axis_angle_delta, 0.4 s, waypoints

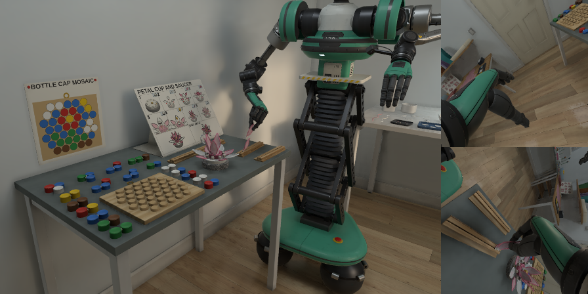R 405 -193 116, 40 -16 -90, 10 99 -14, 0, tips 15 41 125, 17 53 126, 6 43 66, -9 41 59, -21 40 54. L 415 293 277, 14 1 -99, -99 -4 -14, 96, tips 15 12 123, 21 -106 124, 4 -106 125, -13 -107 122, -28 -104 102. Base. Camera 1564 438 476, -78 -53 -32, -57 82 1

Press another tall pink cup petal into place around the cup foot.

right position: 8.5 -0.6 3.2; rotation: 0.25 0.23 0.94 2.6; thumb: 0.1 1.1 -0.4; index: 0.2 -1.1 -0.4; middle: 0.0 0.0 -0.2; ring: -0.1 0.1 -0.2; little: 0.0 0.0 -0.1
left position: 0.0 0.0 0.0
base: 0.0 0.0 0.0
